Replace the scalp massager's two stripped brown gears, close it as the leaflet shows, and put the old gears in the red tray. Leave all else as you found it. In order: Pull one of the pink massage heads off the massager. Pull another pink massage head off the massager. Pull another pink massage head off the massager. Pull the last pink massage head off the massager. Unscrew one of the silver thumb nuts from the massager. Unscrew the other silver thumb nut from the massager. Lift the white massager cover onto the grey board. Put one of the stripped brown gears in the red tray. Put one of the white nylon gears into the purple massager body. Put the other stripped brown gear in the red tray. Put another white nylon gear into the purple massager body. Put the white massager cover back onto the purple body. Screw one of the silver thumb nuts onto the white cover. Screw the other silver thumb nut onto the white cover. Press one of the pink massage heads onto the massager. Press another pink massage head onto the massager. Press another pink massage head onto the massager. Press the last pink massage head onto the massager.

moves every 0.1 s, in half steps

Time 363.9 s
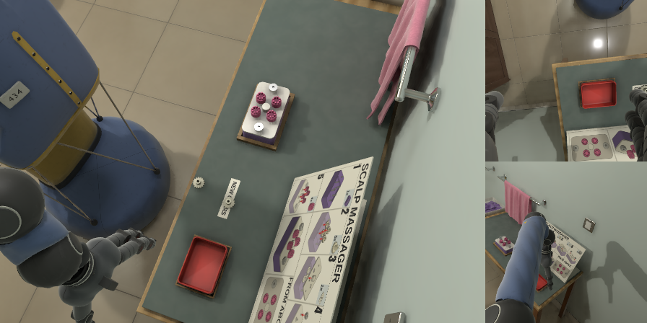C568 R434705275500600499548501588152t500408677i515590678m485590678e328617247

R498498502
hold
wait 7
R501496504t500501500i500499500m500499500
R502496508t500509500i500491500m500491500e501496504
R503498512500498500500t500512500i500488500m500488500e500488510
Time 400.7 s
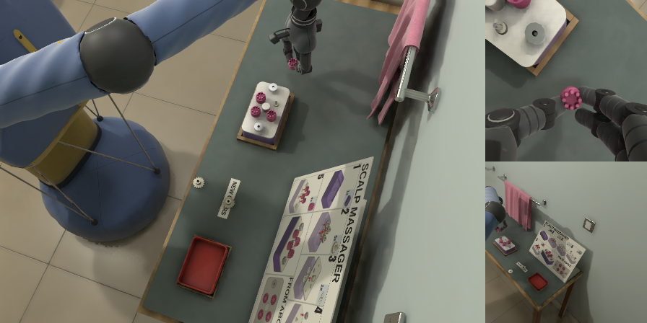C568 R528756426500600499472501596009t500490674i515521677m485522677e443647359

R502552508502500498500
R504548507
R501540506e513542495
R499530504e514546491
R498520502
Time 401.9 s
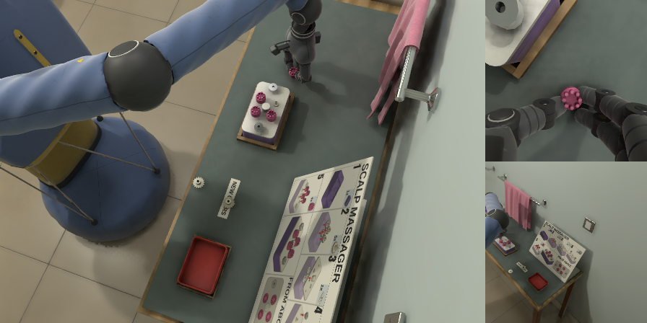C568 R529769428500600499472501596009t500490674i515521677m485522677e448660357

R498502498
R498504498
R498504500
R498496500
hold
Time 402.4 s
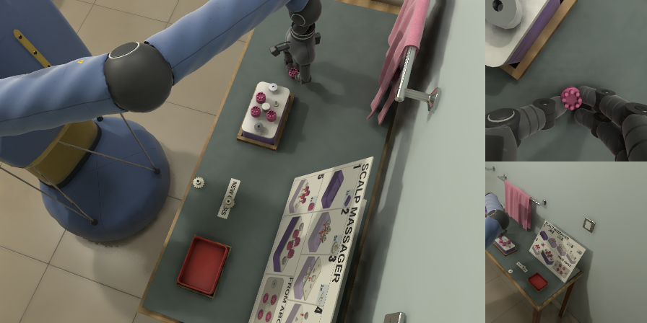C568 R529770428500600499472501596009t500490674i515521677m485522677e448660357

hold
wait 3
Rt500513493i500481492
Rt500506497i500491497
Rt500499500i500500501
Rt500498500i500501500m500502500
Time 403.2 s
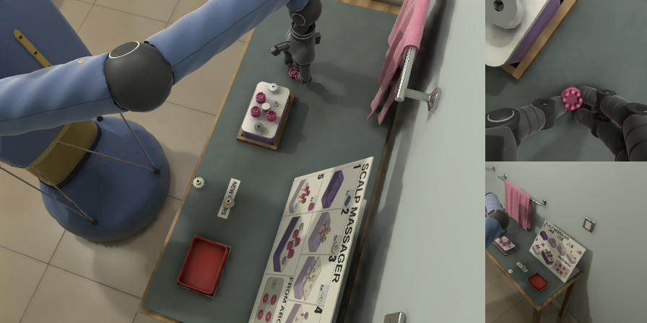C568 R529770428500600499472501596010t500490674i515522677m485522677e448660357

Rt500497500i500502499m500504500
Rt500497500i500503499m500505500
Rt500486501i500507500m500507500
Rt500485502i500507501m500504501
Ri500504501m500500501
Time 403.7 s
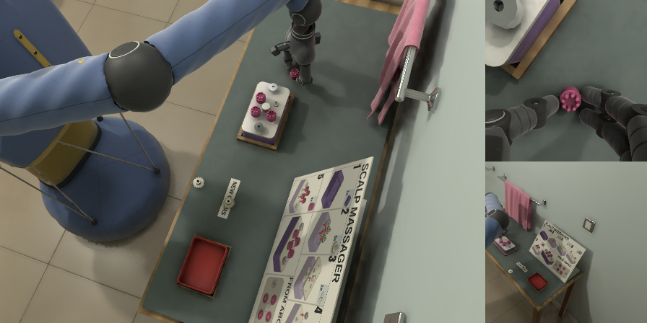C568 R529770428500600499472501596030t500477675i515529677m485529678e448660357

Rt500495501i500499500
Ri500497500m500498500
hold
hold
R498494498
R498490498
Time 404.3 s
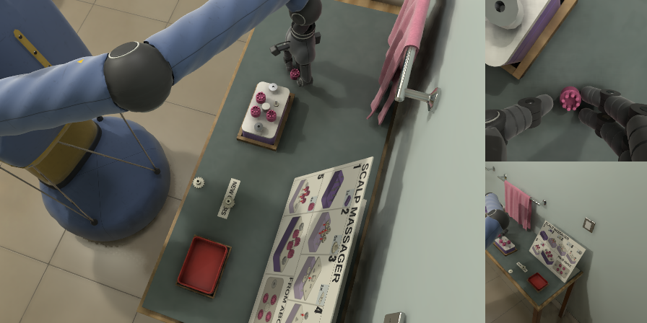C568 R529769428500600499472501596033t500472676i515528678m485528678e448660357

R498478498
R496468499e493476506
R496456499500498500500
R496448501500494500500e486464509
R498440500500484500500
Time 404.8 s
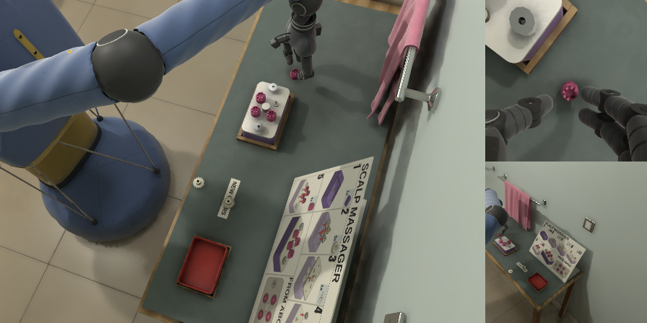C568 R528761428501600499470501595033t500472676i515527678m485527678e445653358

R498436500500472500500
R493436495500466500500e479450509
R485440489500464500500e475442499
R474452475500464500500
R463466463500466500500
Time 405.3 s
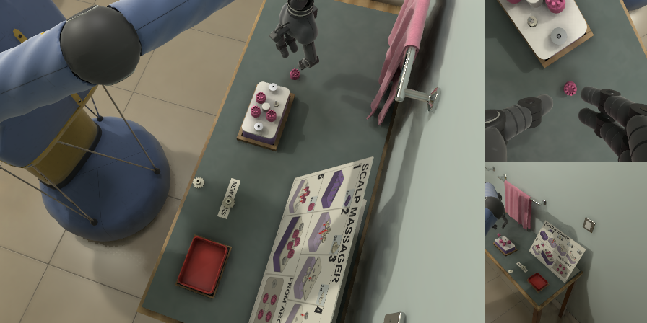C568 R525745424501600499441502581033t500472676i515527678m485527678e439639357

R456482456502466500500
R453492455500466502500
R451498455500466502500
R452500457500464502500
R452498457500464500500
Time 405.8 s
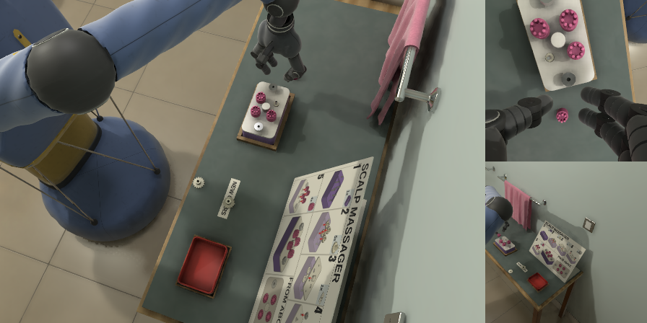C568 R513744413501600500418501557033t500472676i515527678m485527678e433630341

R452500459500466500500
R455502461500472502500
R462506465500478502500
R472512475
R484518485500496500500
